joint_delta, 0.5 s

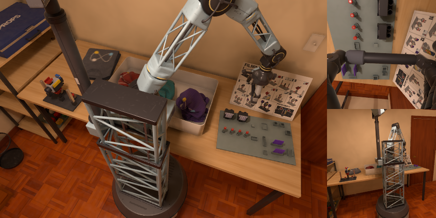R joints 52 26 -3 109 2 43 -61, 426 -496 291, 1 -1 -100, 100 10 1, 120, tips 0 -74 176, 30 95 176, 0 69 178, -30 97 176. Torso joints 579. Base. Camera -507 -310 1181, 57 22 -79, 36 -93 0

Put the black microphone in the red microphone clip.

R303412522641484457744485t500515502i500500500m500477501r500500500 B500500500
